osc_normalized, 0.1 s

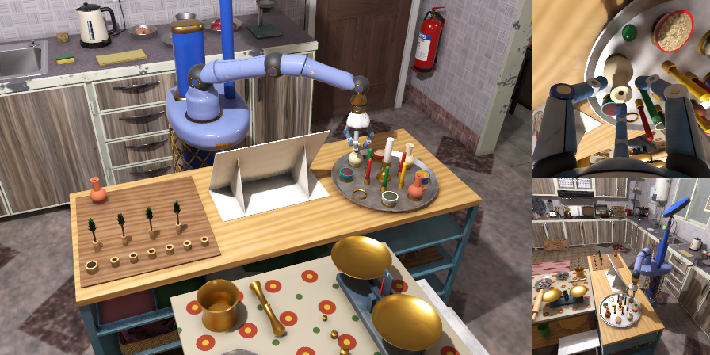R 465 528 97, 11 3 -99, 90 42 11, 46, tips 0 -31 146, 27 16 147, -27 16 147. Base. Camera 1942 -368 1176, -76 26 -59, 33 95 0

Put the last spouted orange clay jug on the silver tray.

[-0.002, -0.029, 0.099, 0.000, 0.000, 0.000, 0.35, 0.000, 0.000, 0.000, 0.000, 0.000, 0.000, 0.000, 0.000, 0.000, 0.000, 0.000, 0.000]
